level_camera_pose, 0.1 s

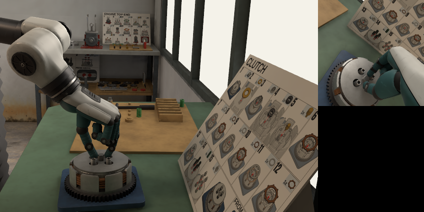R -103 290 671, 3 100 3, 99 -3 15, 4, tips 15 34 124, 15 61 126, 7 45 63, -10 43 56, -22 42 51. Base. Camera 1175, 1 28 96, 100 -4 0
R474573418503600503599497515004t500500500i500500500m500500500r500500500l500500500 B500500500

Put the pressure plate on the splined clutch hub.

R474572418503600503599497515013t500493500i499505500m500498503r500498503l501498502
